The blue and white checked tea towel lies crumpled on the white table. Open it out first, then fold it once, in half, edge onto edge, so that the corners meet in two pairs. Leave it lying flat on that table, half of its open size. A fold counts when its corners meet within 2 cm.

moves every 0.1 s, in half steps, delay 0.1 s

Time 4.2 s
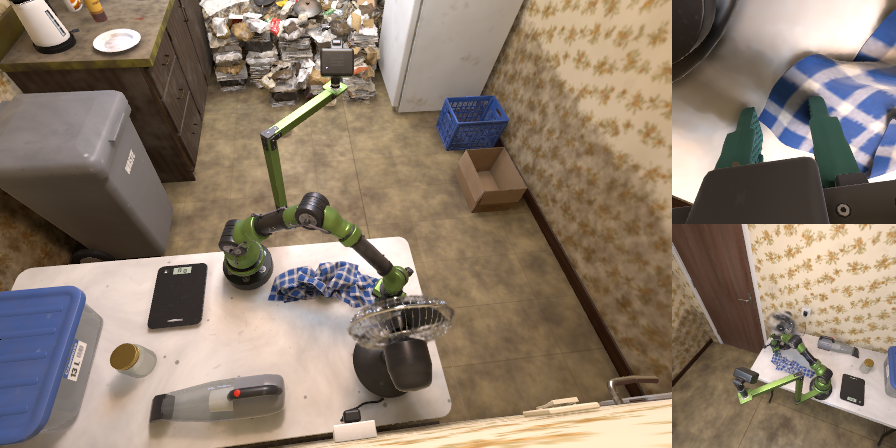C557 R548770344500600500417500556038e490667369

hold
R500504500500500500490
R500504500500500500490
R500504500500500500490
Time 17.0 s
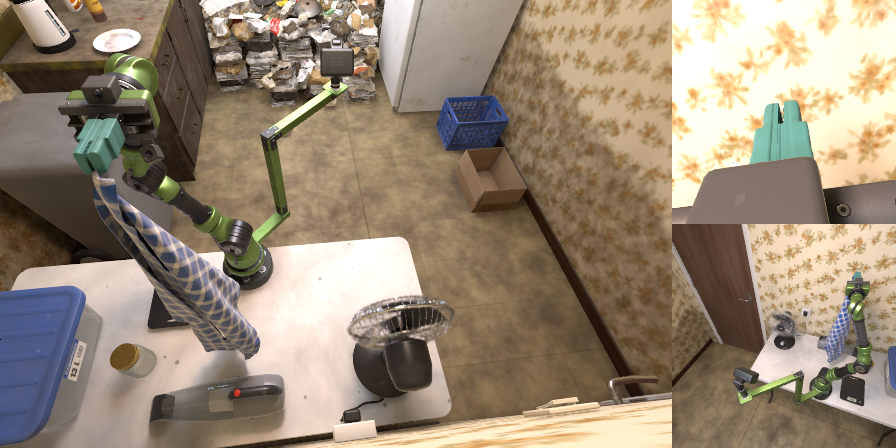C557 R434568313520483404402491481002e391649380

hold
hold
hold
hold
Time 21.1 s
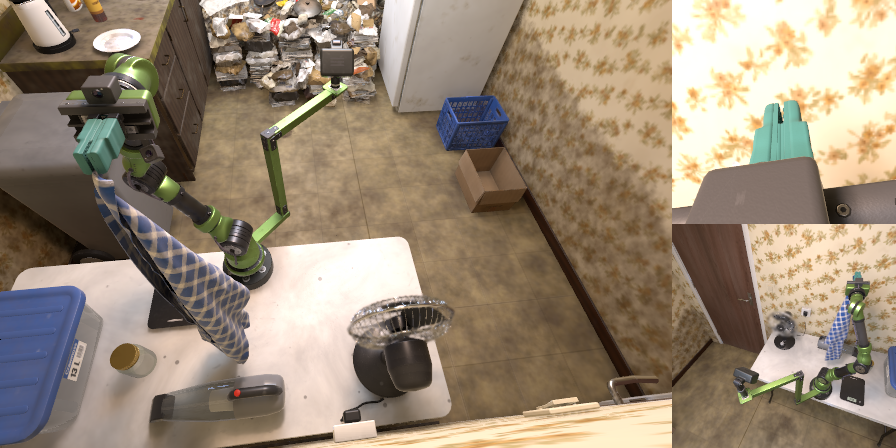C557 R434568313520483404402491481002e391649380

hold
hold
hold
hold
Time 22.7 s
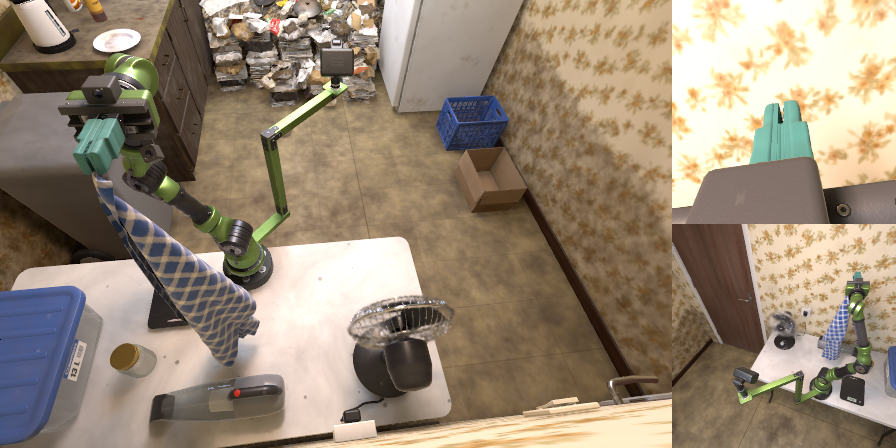C557 R434568313520483404402491481002e391649380

hold
hold
hold
hold
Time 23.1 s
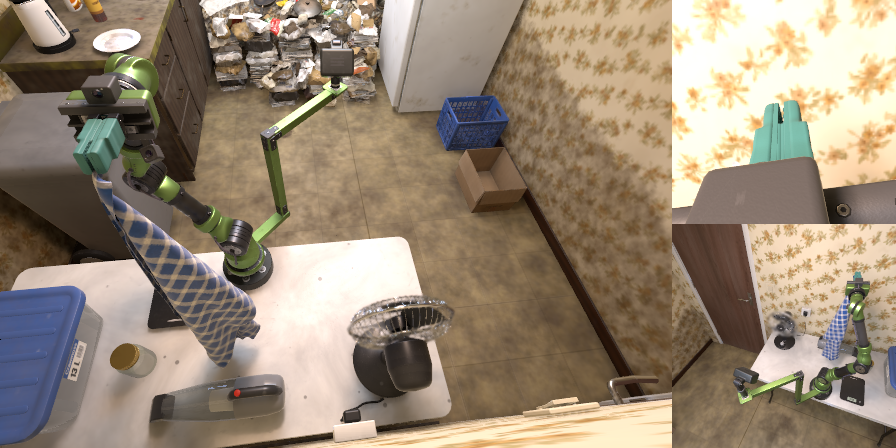C557 R434568313520483404402491481002e391649380

hold
hold
hold
hold
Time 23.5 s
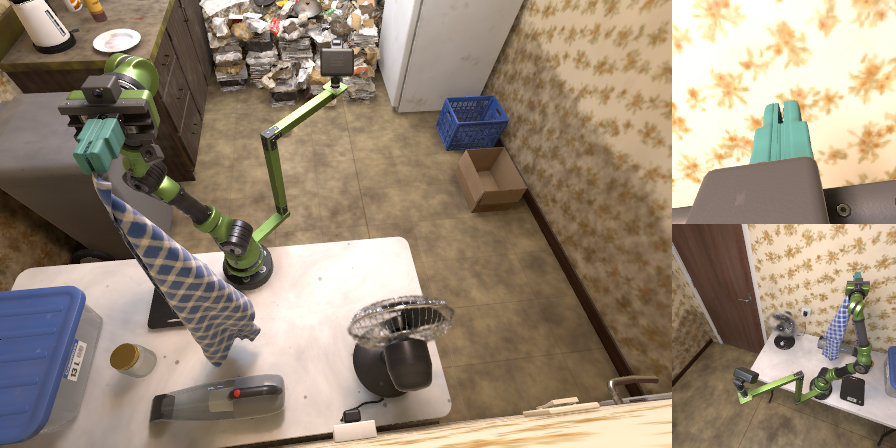C557 R434568313520483404402491481002e391649380

hold
hold
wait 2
R500498500500498500500
R500498500500494500500
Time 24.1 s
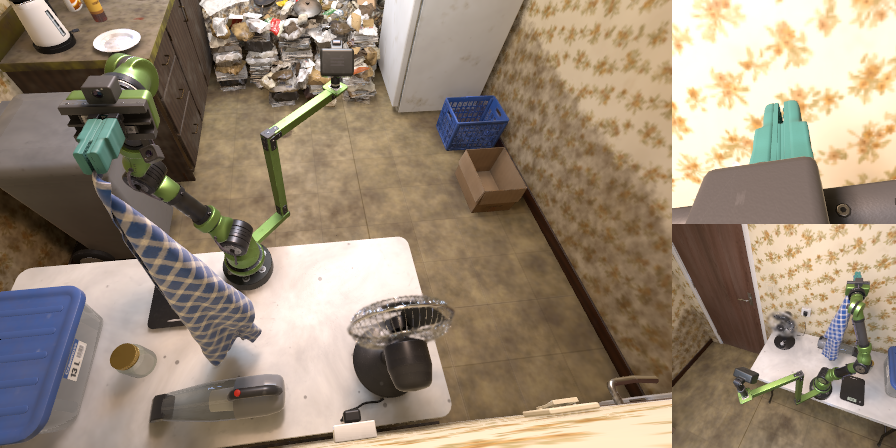C557 R434568313521483404402491481002e391649380

R500498500498490498500
R500500498498486498500e481510477
R502500498498480498500
R502498500496478497500
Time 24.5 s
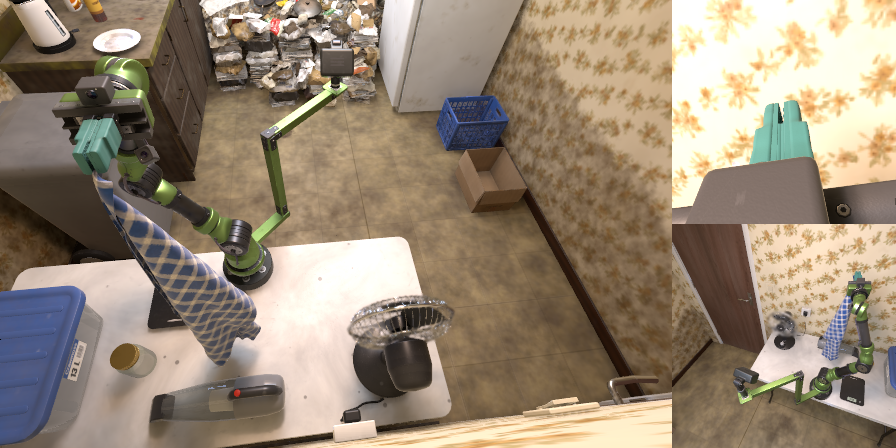C557 R435568313531482407405492470002e388650376

R500498500496476497500
R500498500496476497500
R500498500498476498500
R502498500498478498500
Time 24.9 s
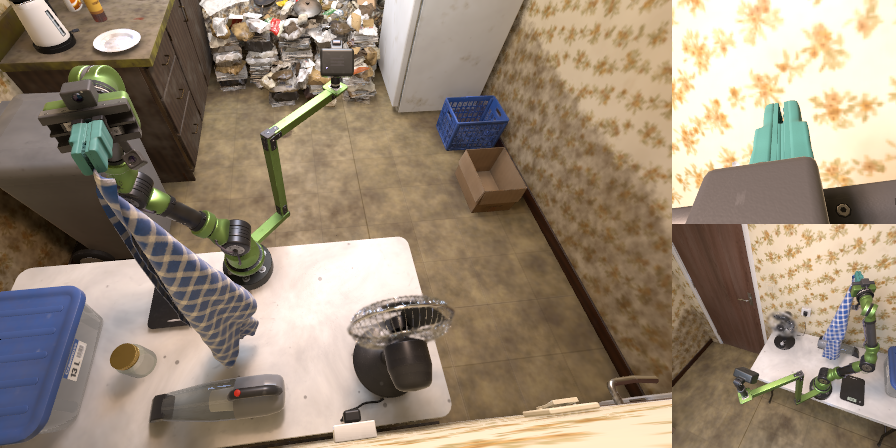C557 R435568313546479414411493454002e384653370

R502498500496478497500
R502498500496476497500
R500500500498476498500
R500500500498476498500e491512479
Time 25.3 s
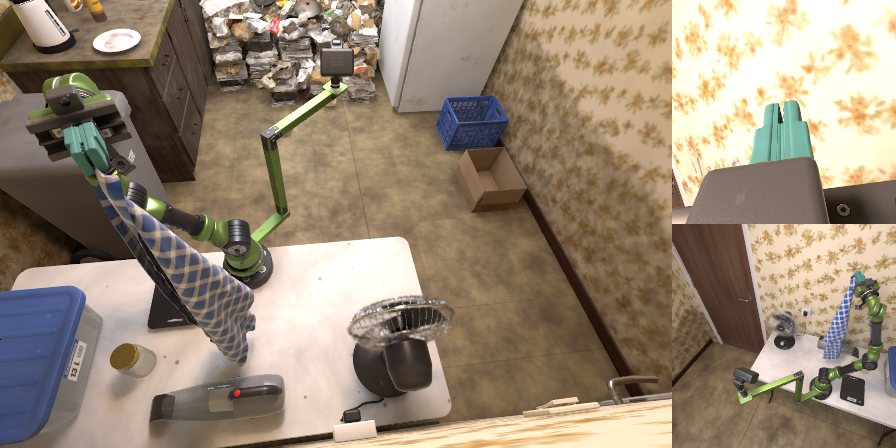C557 R435567313558477422419494442002e383656365

R500498502497476495500e492510487
R500496502497476495500e491510489
R500498502498476498500e496508487
R500500502498476498500e496508485
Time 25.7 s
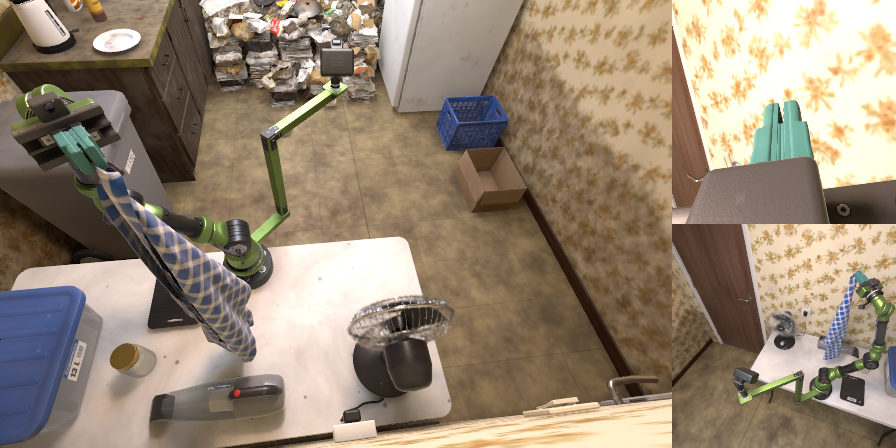C557 R435567313570474434430494429002e381658361

R500498502496476497500e496508483
R500498502496476497500e498506482
R498498502498476498500e500504484
R498498502498476498500e502504484
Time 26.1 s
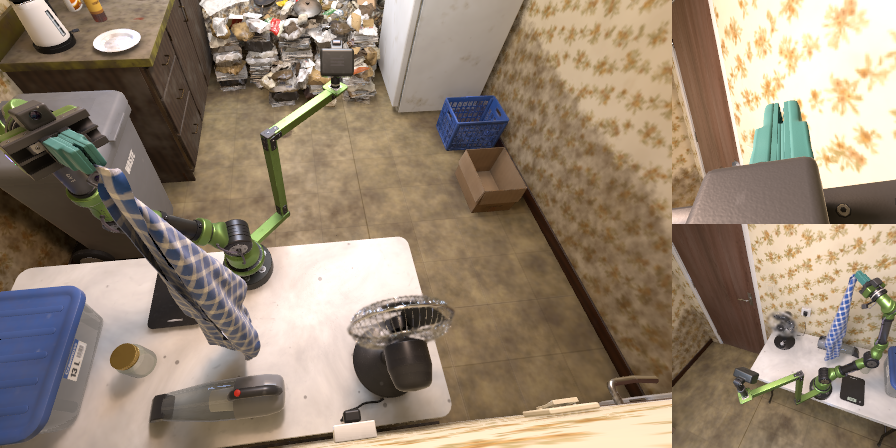C557 R435567314581472449446494416002e381659357

R499498504496476497500e502504484
R497498504497476495500e502504482
R498498502499478496500e506502483
R498498502498478498500e508500483
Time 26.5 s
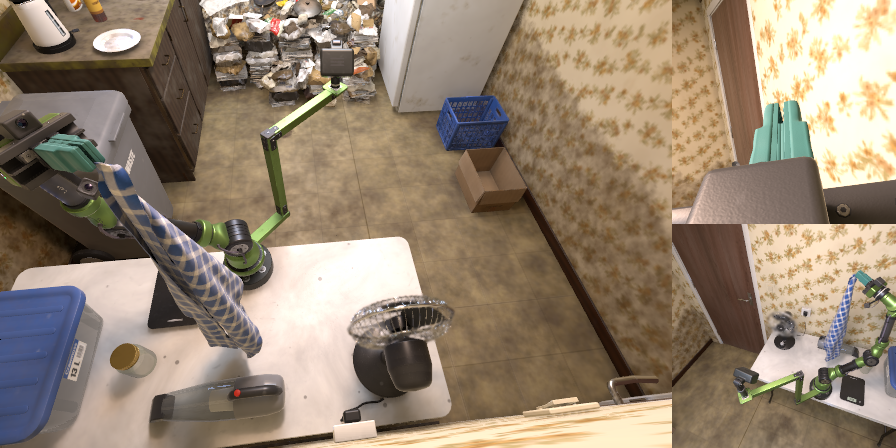C557 R434567314587469463459494409002e381660355

R499498504496476497500e510498483
R498500502498476498500e510496489
R498500502498480498500e511494495
R497498504498484498500e510492499
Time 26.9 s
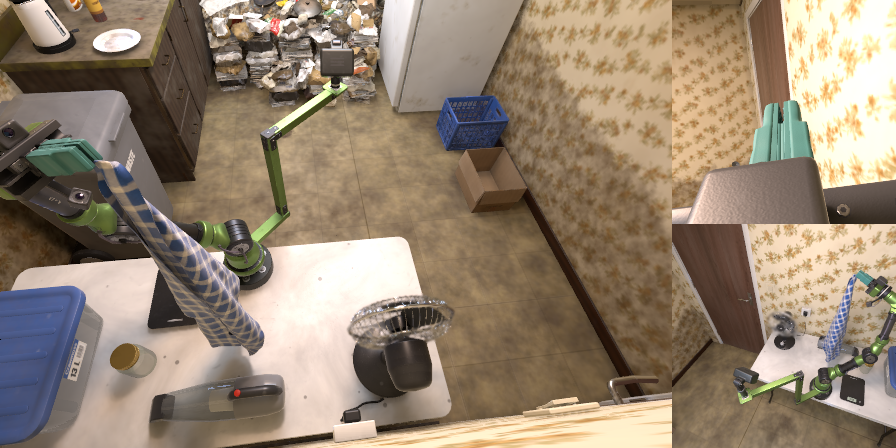C557 R434567315592467478475493403002e383660352

R497498504498488498500e508494501
R498498502498492498500e506496501
hold
R500500500500498500500
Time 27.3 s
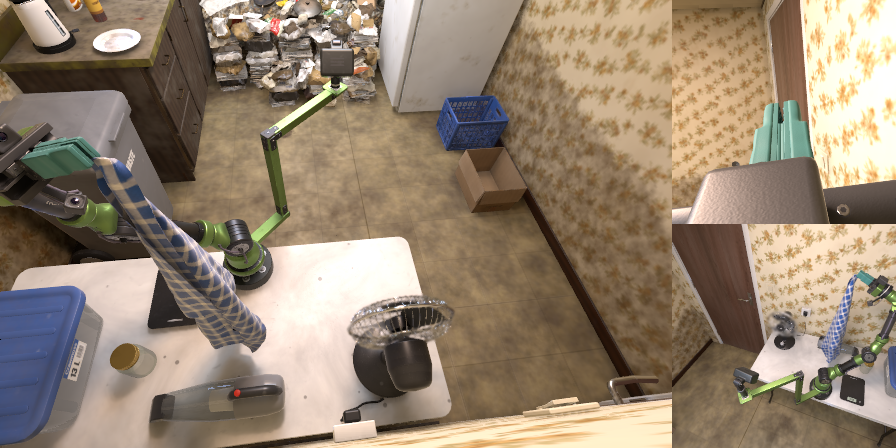C557 R434566315593466486482492402002e385658352

hold
hold
hold
hold
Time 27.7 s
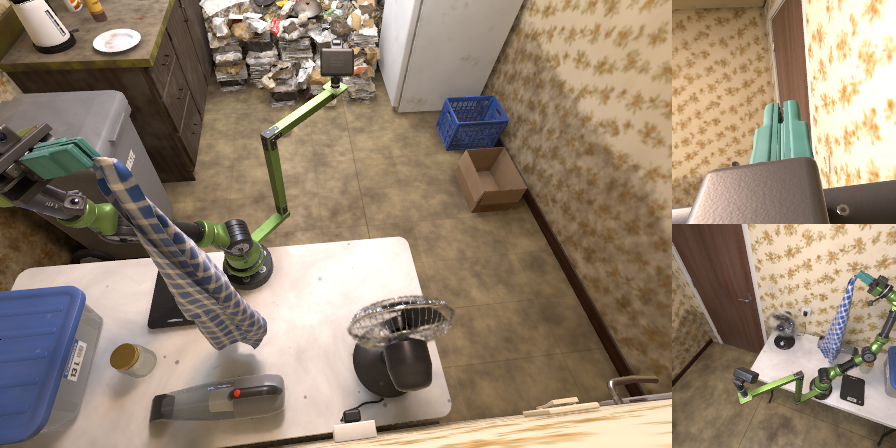C557 R434566315593466487483492402002e385658351

hold
hold
hold
hold
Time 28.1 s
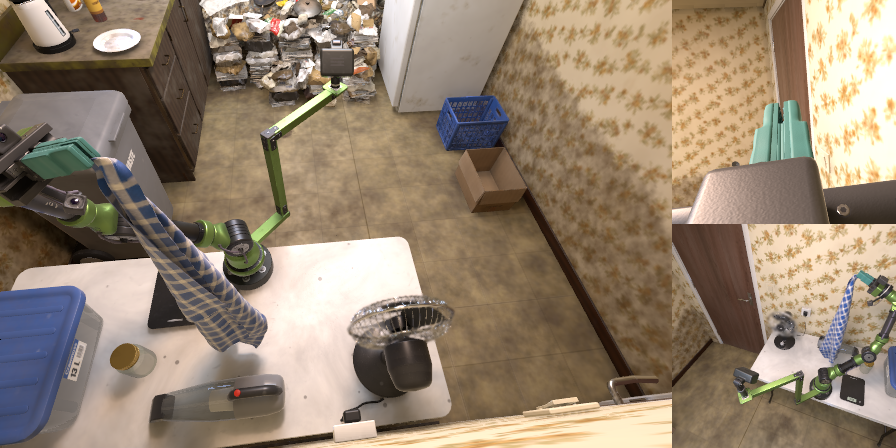C557 R434566315593466487483492402002e385658351

hold
hold
hold
hold
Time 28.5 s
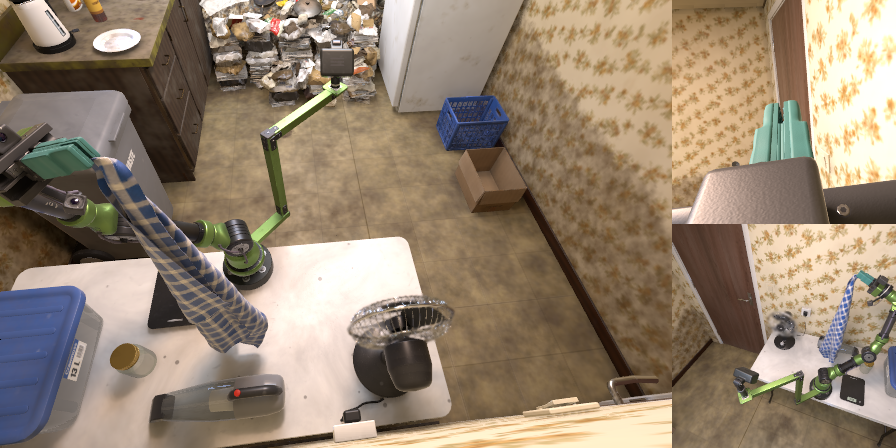C557 R434566315593466487483492402002e385658351

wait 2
R525540511501500510500e470514526
R547580523503500523500e448524553
R553598527504500531500e452524556
R550600533501500534500
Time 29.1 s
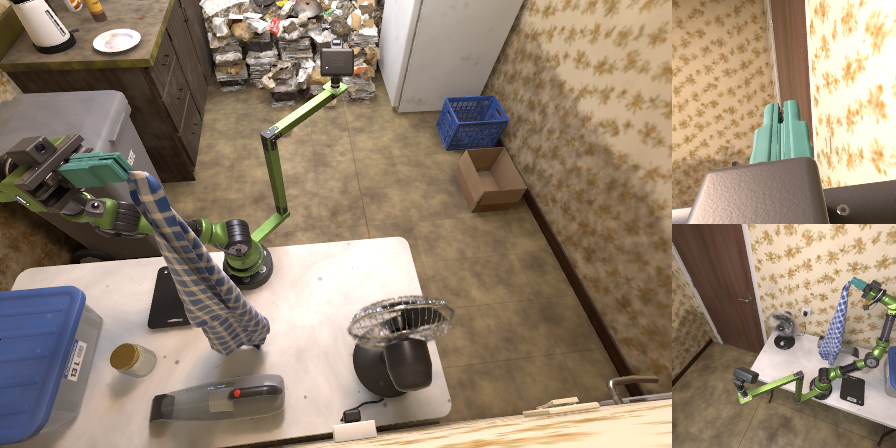C557 R440577318596476486484492402002e379661357

R550600535501500536500
R548600535501500536500
R548598535501500536500
R548598533499500536500
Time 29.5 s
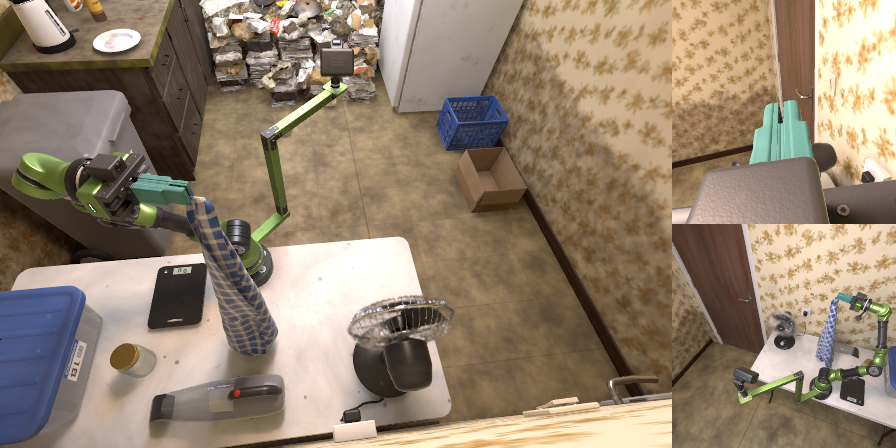C557 R450598326599501486486488402002e373665366

R549600527497498540500
R549602523494494544500
R550604521494494546500
R550602519494494546500
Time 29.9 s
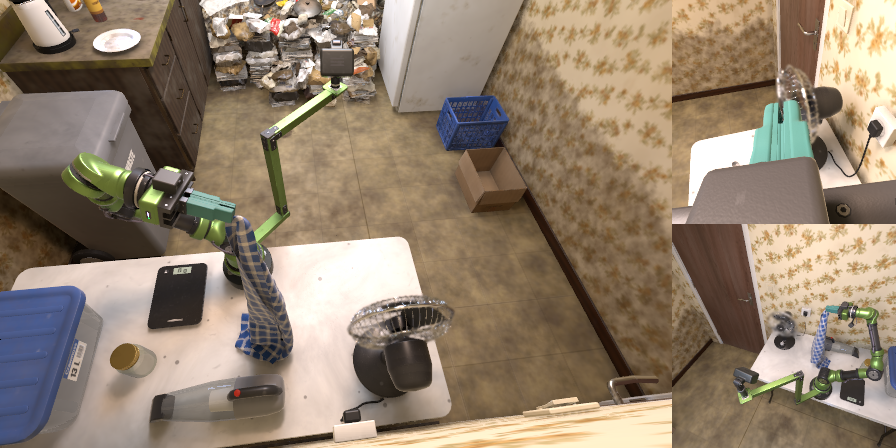C557 R462623332594533487494481402002e372664373

R550600519494494546500
R549598523494492544500
R549592537491486539500
R549582553489480535500e517484490
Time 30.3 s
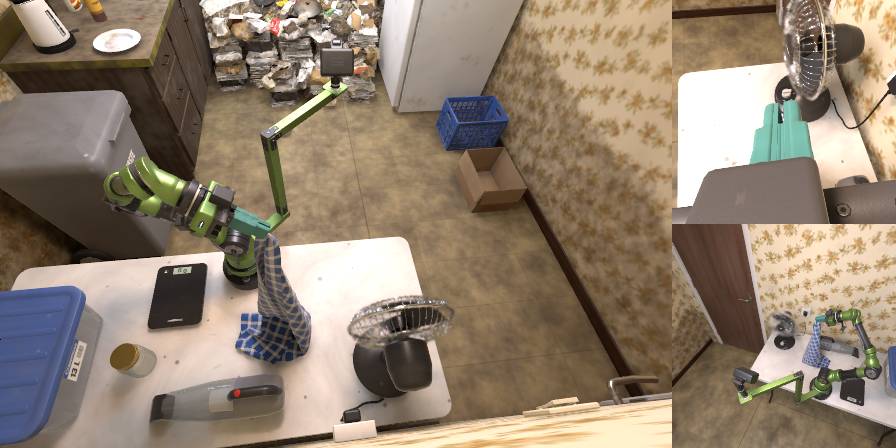C557 R473643338580560490507475403002e377660374

R547572567488474531500
R546564577488470529500
R546560579488468527500
R546560579488468527500
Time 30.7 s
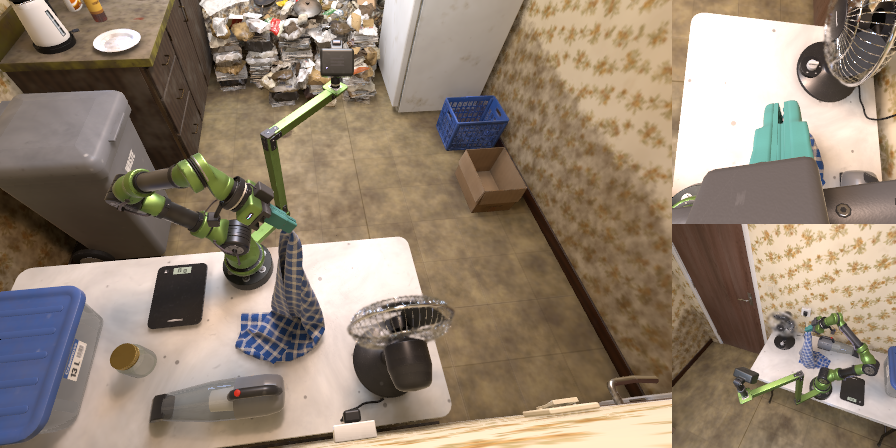C557 R483658353566575499532471410002e381656371

R544562579489468525500
R544560579489468525500
R544560579489468525500
R544560579486468526500
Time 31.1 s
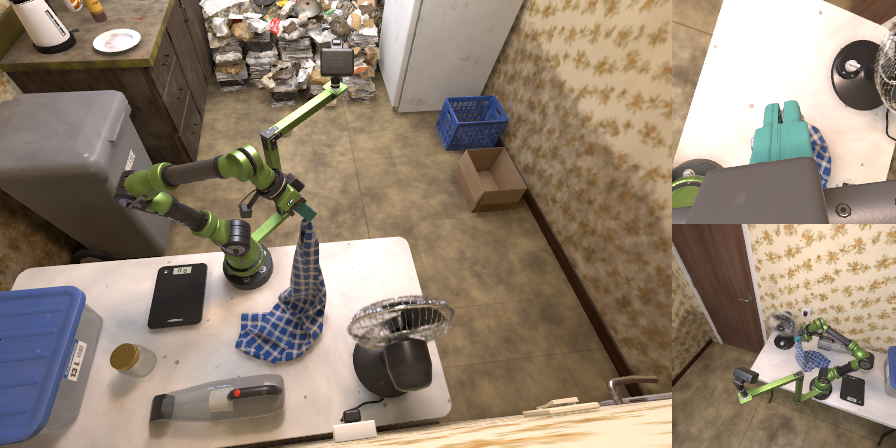C557 R492671370550587505558472424002e391649369

R544558577486470526500
R544558575489470525500
R547562569489468525500e588468520
R552566562489468525500e595472525
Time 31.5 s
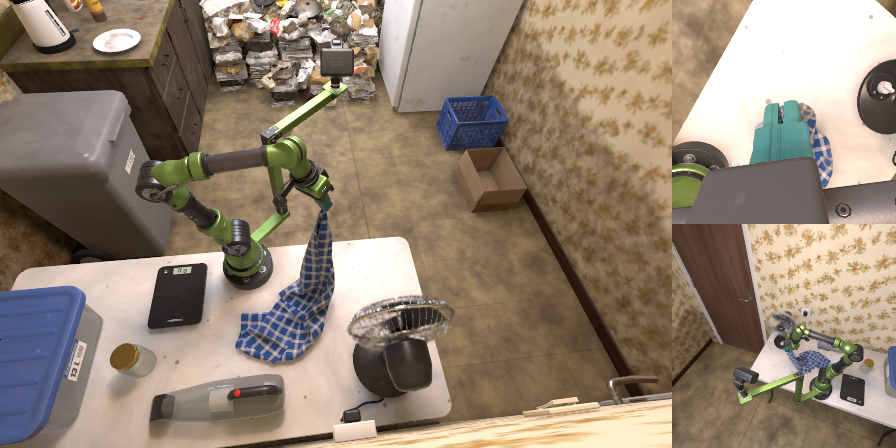C557 R500682384533594506576477439002e403643370

R561570539490470517500
R568574519493472505500
R572576504496474501500
R573576496496476501500
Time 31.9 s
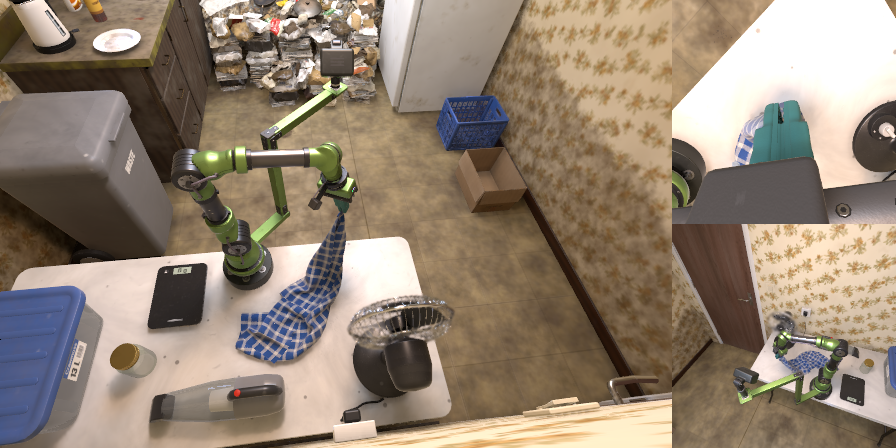C557 R514698392522597505589482459002e423639375

R576576492494476499500
R576576492494476499500
R576576492496474499500
R576576490496474499500
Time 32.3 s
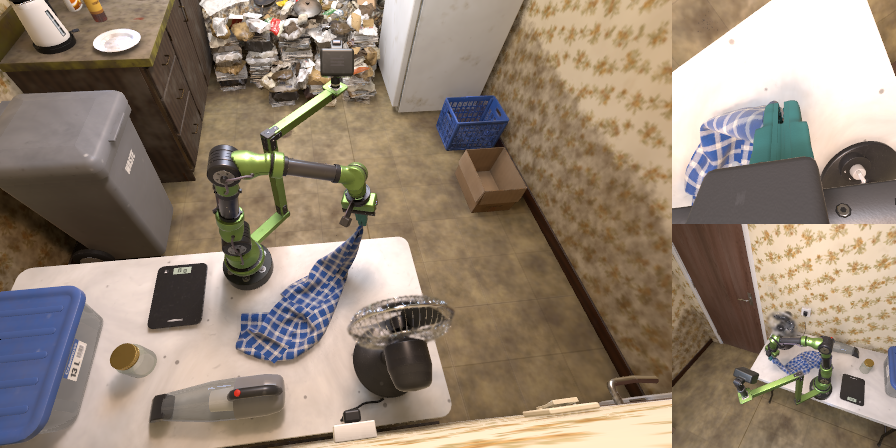C557 R529714391519598505596483477002e441639379

R576576490494476499500
R576574490494476499500
R576574490494476499500
R576576490494476499500
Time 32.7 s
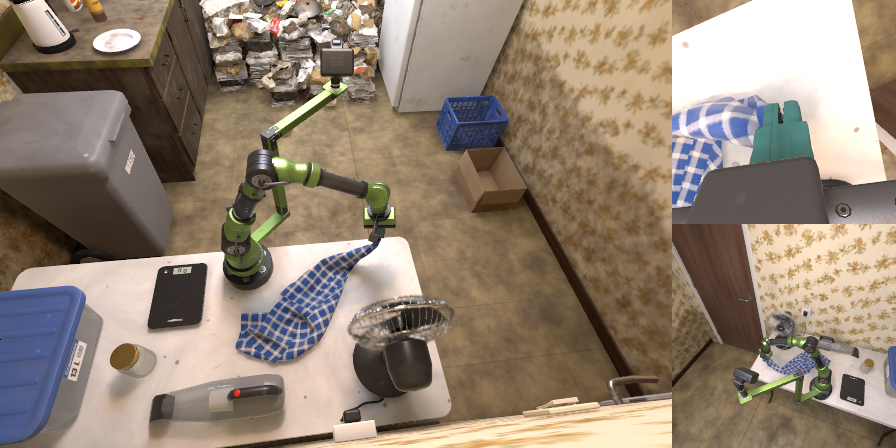C557 R547733389517599504599483498002e466647382

R576576490494476501500
R576574490494476501500
R576574490494474499500
R576574492494474499500
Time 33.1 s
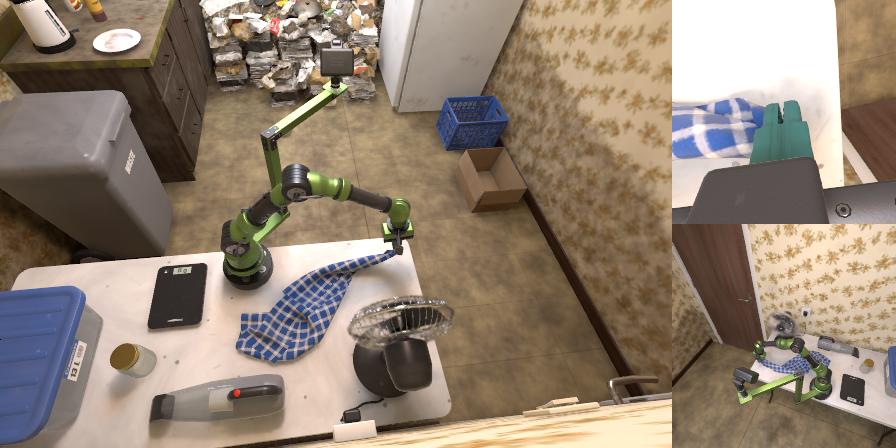C557 R563750388514599503597486517002e484660382

R572570492494476499500
R566562493496480499500
R557552494496482497500
R547542494496484497500
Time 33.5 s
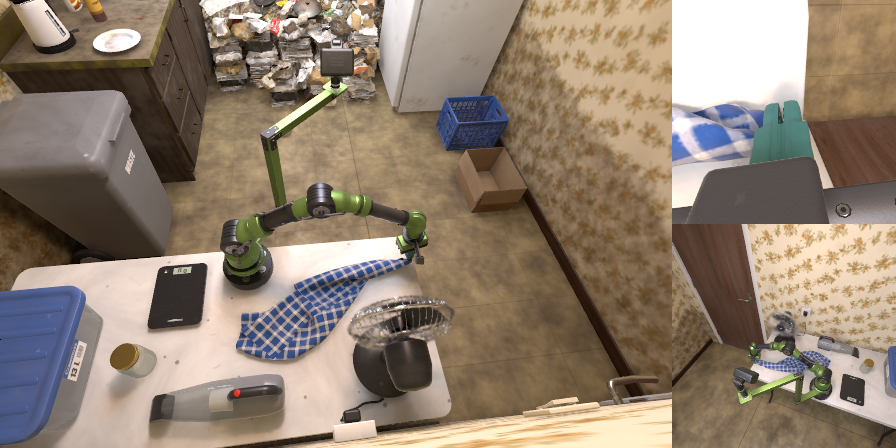C557 R575762387513599502594487531002e495673381

R529524496498490498500
R512508498
hold
hold
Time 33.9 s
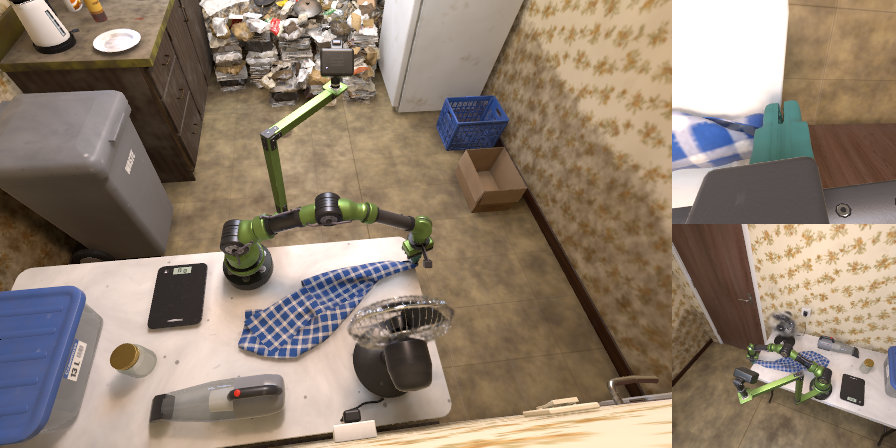C557 R580767387513599502592487537002e500682381

hold
hold
R500500500500500500533
hold
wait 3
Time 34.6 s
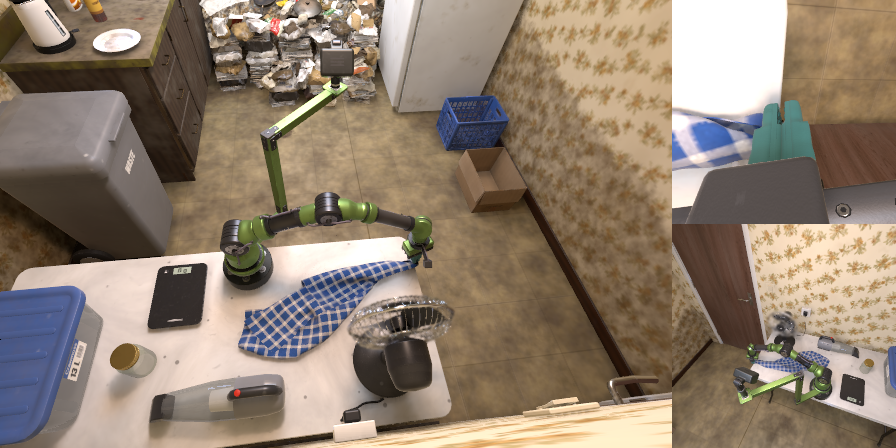C557 R580767387514599502592487537018e500682381

hold
hold
hold
R494474497
R485430492500502500500
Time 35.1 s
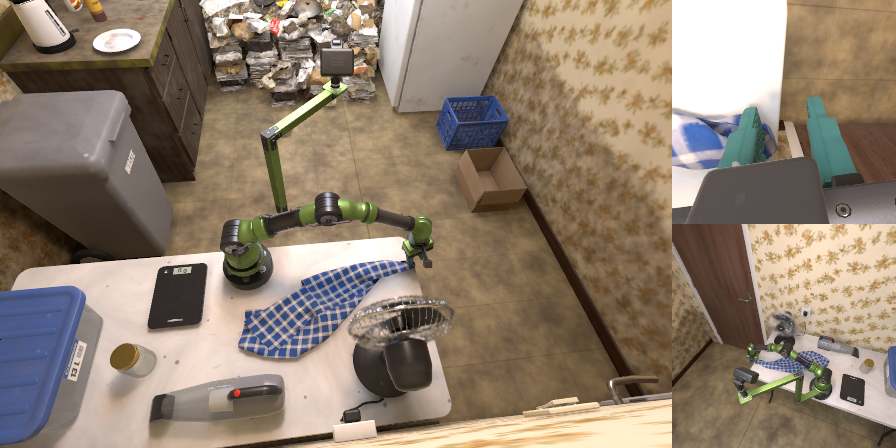C557 R580767387514599502592487537035e500682381

R462410481500514502500e457428502
R428428466501534504500
R403450456503546506500
R394460449503548508500
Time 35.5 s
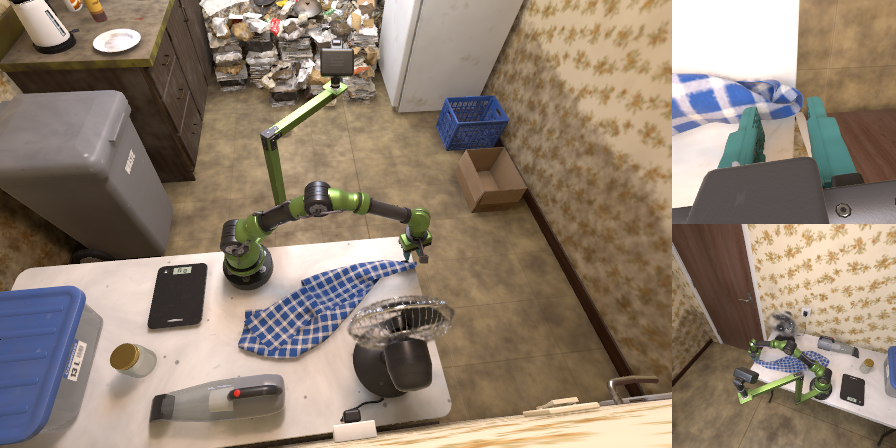C557 R569751382512599500597488522035e487663380

R392464449503546508500
R392464449503546508500
R392464451503548508500
R392466449503548508500
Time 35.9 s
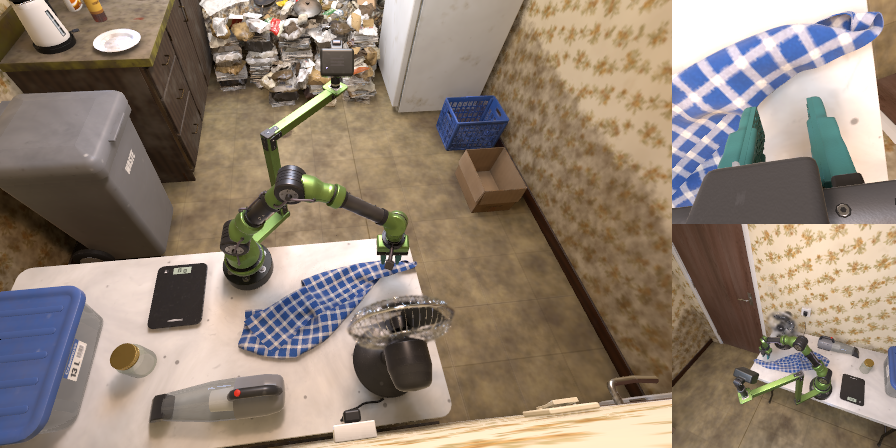C557 R547743371508600499599492488035e470649378

R392470447503548508500
R392474445503548508500
R393480441503546508500
R394486437501544508500
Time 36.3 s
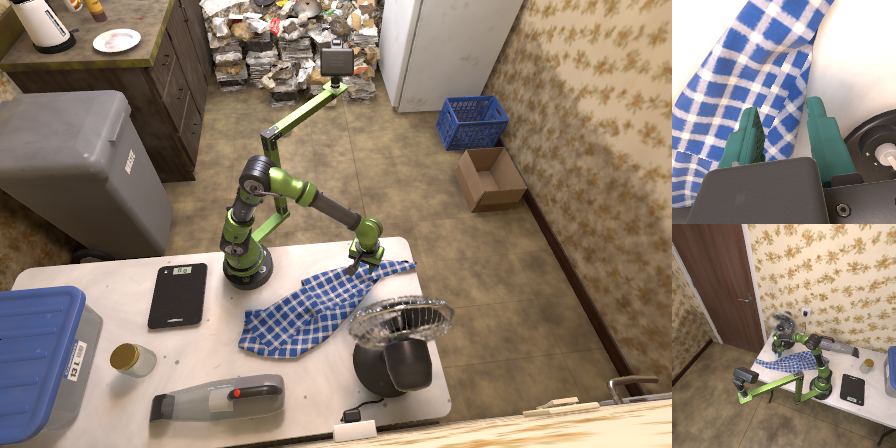C557 R524736360503600500589497455035e453642375

R394494435501542506503
R396502431500540502500
R401510428500538502504
R403514428500538502500
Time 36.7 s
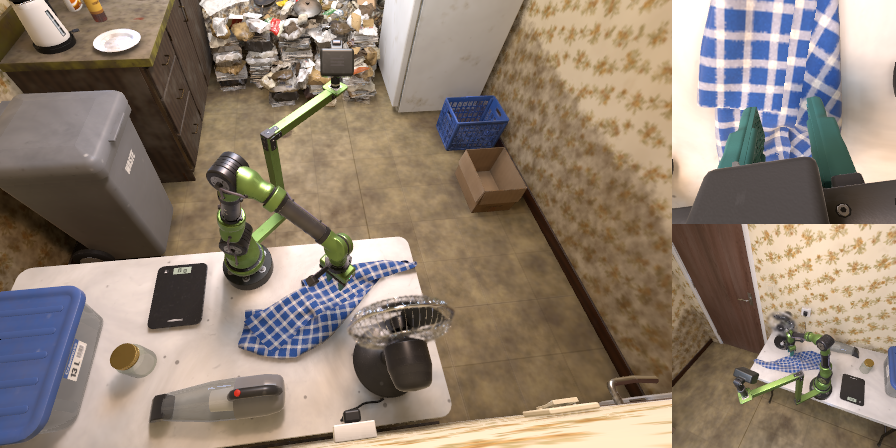C557 R504735348501600500574500433038e442639374

R403516426500538502500
R403518426500536502500
R403518426500536502503
R403518426498536502500
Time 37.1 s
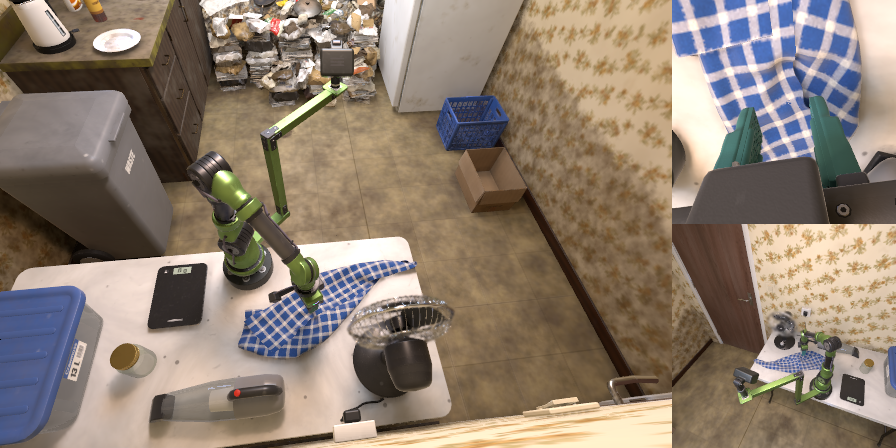C557 R484739332500600501553500415039e434638373

R405518426498538500500
R405518426500538500500
R403518426500536502503
R403516424500536502500
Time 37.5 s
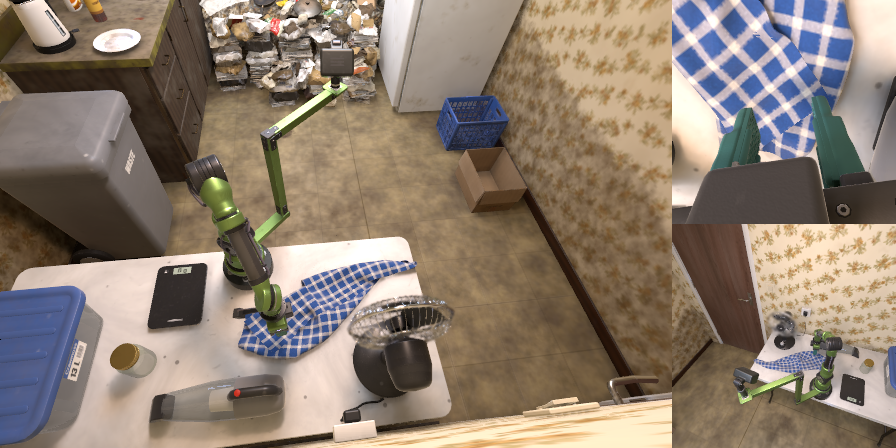C557 R464742317501600501528500404042e433638371

R425512441498528502500
R464506471498514502500e522504485
R491502493
hold
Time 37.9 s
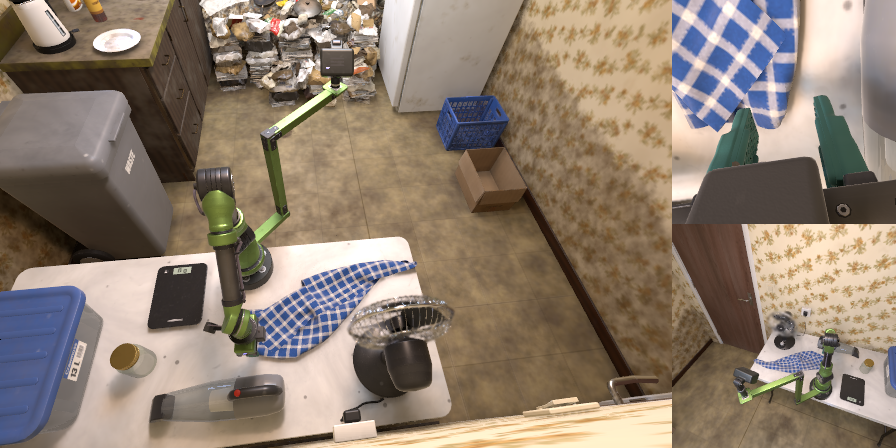C557 R449745305500600500508500400045e439640366

hold
R521532509500502500497
R541566522500506500495
R549582527500508500500
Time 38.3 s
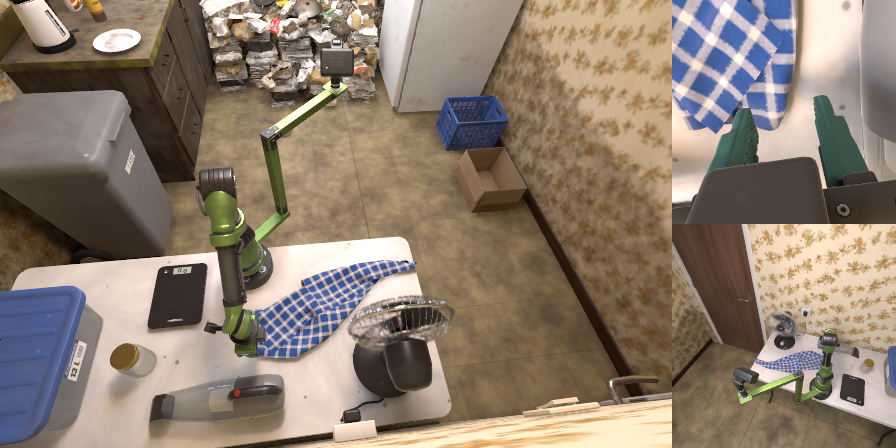C557 R450747306500600500508500400045e441640365

R545578524500506500500
R528566516500504500500
R513550508
R504534503
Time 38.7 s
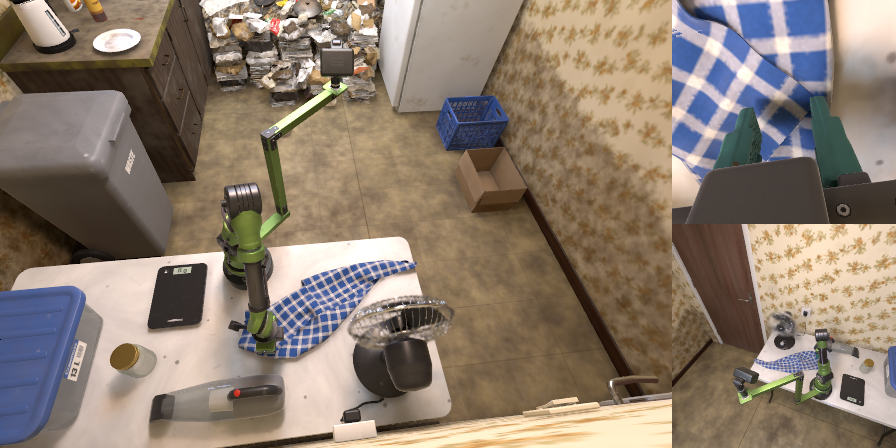C557 R459765311499600500503500400040e456646356

R502522500
R500510500
hold
R500502502500500500490
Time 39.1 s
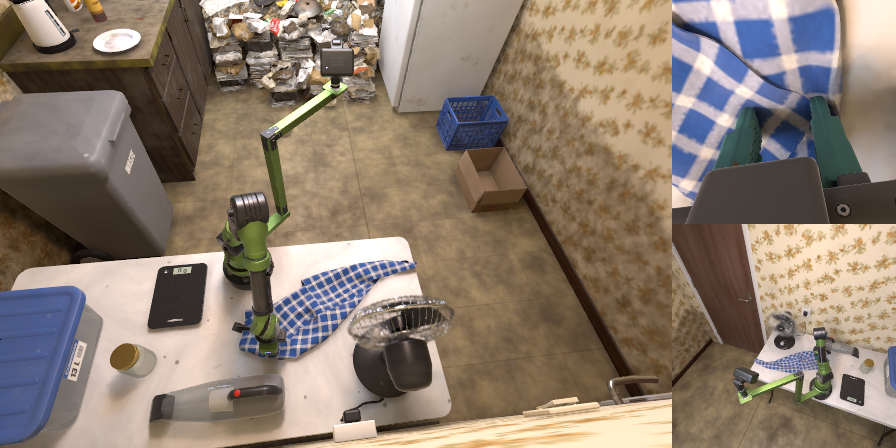C557 R459769311500600500503500400040e457647354

R500502502500500500490
R500502500500500500490
hold
hold
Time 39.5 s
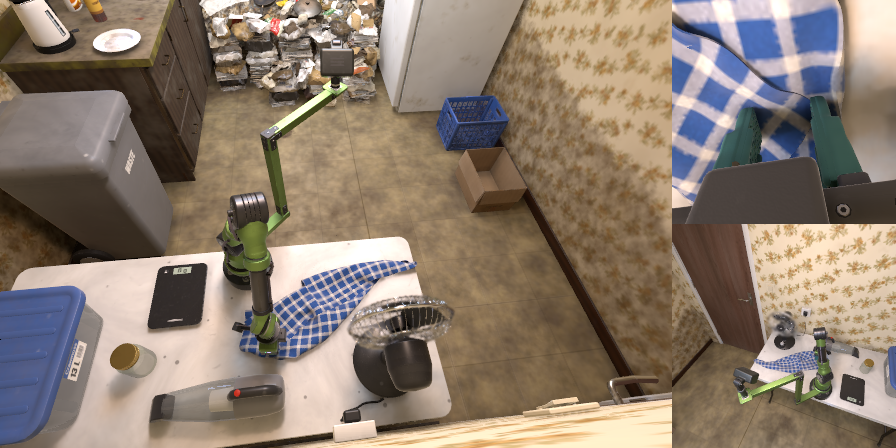C557 R460769311500600500503500400036e457647354

R500500500500500500490
R500500500500500500490
R500500500500500500490
hold
hold
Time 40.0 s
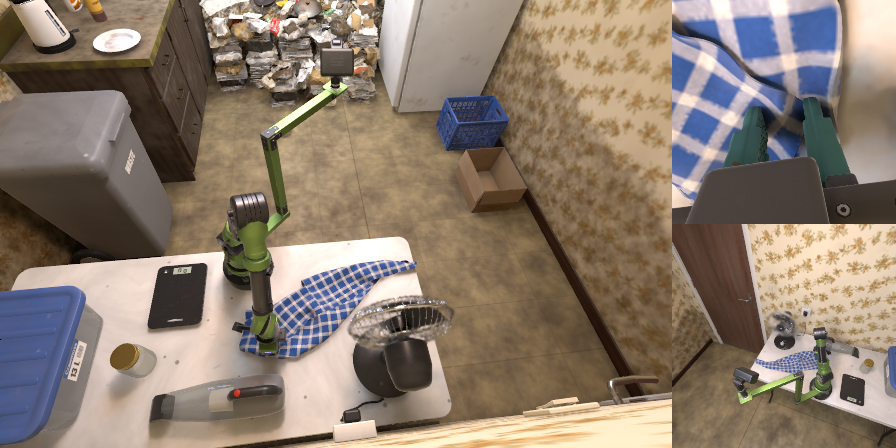C557 R460769311500600500503500400027e457647354

R500500500500500500490
R500500500500500500490
R500502500500500500494
R500504500500500500494
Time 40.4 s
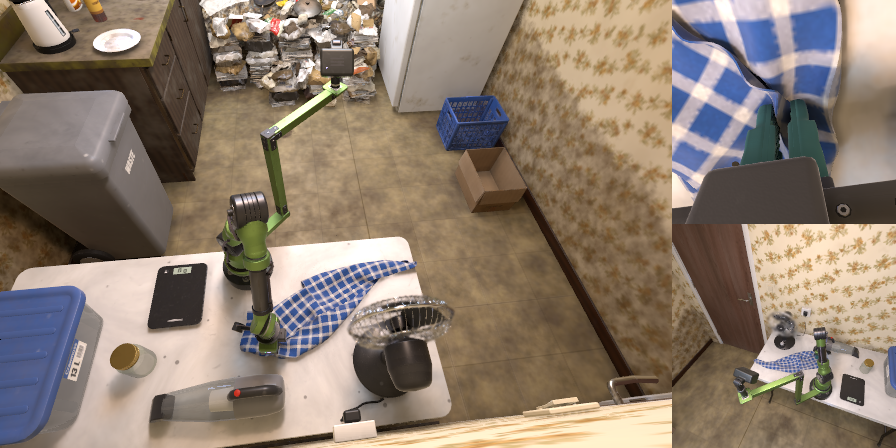C557 R460769311500600500503500400009e457646354

hold
hold
R499492508
R497472522
R497456534
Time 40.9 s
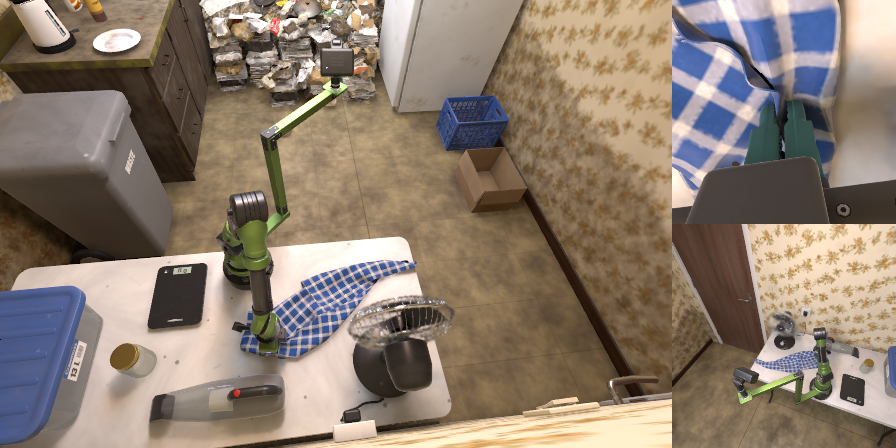C557 R459767312500600500504500400004e454645358

R499450536
R498460528
R498480514
hold
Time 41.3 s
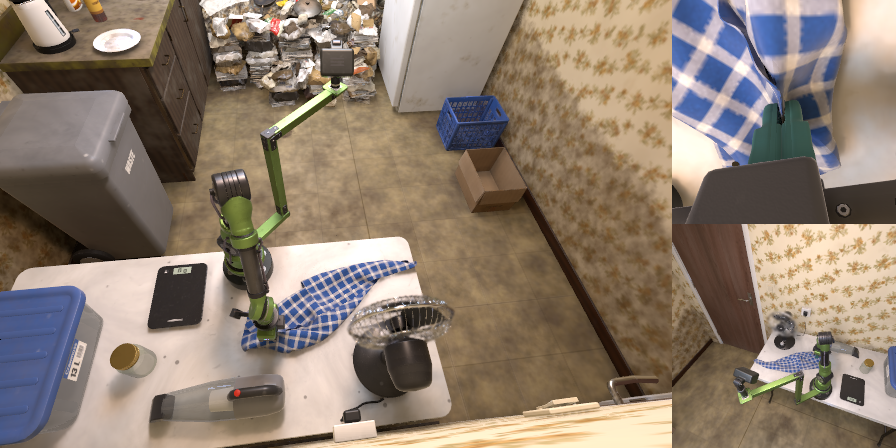C557 R459758318500600499504499400004e444640366

hold
hold
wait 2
R503518480
R503538462
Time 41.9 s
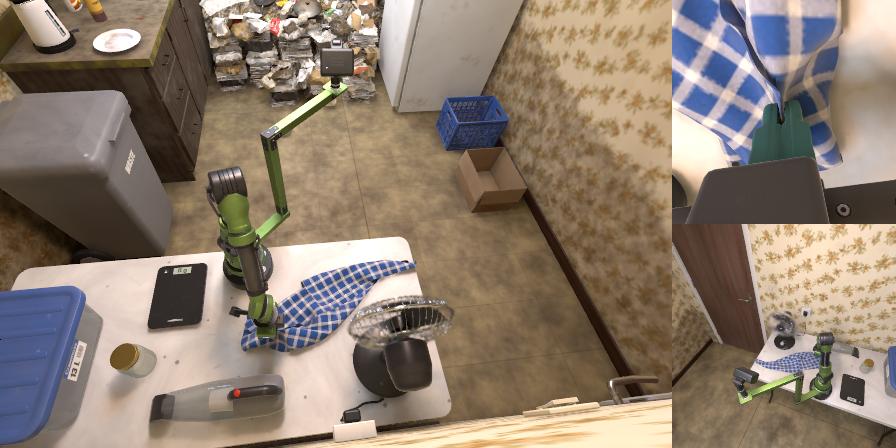C557 R459758318500600500503500400004e445640366

R502548458
R503546464
R503530478
hold
